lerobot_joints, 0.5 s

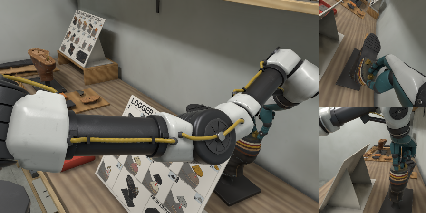R joints 53 55 48 65 -91 -56, 472 -636 238, 0 0 -100, 90 43 0, 21, tips 15 29 124, 24 64 126, 6 64 125, -10 40 66, -21 39 59. Torso joints 405. Base. Camera -270 -427 658, 89 9 -44, 12 -99 4
{"j1.pos": 52.7, "j2.pos": 55.4, "j3.pos": 47.6, "j4.pos": 64.6, "j5.pos": -90.6, "j6.pos": -56.1, "grip.pos": 21, "thumb_x.pos": 15.1, "thumb_y.pos": 28.7, "thumb_z.pos": 124.2, "index_x.pos": 23.9, "index_y.pos": 64.2, "index_z.pos": 125.7, "middle_x.pos": 6.4, "middle_y.pos": 64.3, "middle_z.pos": 125.3, "ring_x.pos": -9.7, "ring_y.pos": 40.1, "ring_z.pos": 66.1, "little_x.pos": -21.5, "little_y.pos": 39.1, "little_z.pos": 59.4, "t1.pos": 404.9, "forward.pos": 0.0, "left.pos": 0.0, "turn_left.pos": 0.0}

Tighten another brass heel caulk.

{"j1.pos": 51.3, "j2.pos": 55.7, "j3.pos": 49.3, "j4.pos": 64.9, "j5.pos": -89.6, "j6.pos": -53.3, "grip.pos": 9, "thumb_x.pos": 15.1, "thumb_y.pos": 33.7, "thumb_z.pos": 124.2, "index_x.pos": 23.9, "index_y.pos": 58.1, "index_z.pos": 125.7, "middle_x.pos": 6.4, "middle_y.pos": 59.3, "middle_z.pos": 125.3, "ring_x.pos": -9.8, "ring_y.pos": 40.1, "ring_z.pos": 66.1, "little_x.pos": -21.1, "little_y.pos": 39.1, "little_z.pos": 59.0, "t1.pos": 404.9, "forward.pos": 0.0, "left.pos": 0.0, "turn_left.pos": 0.0}
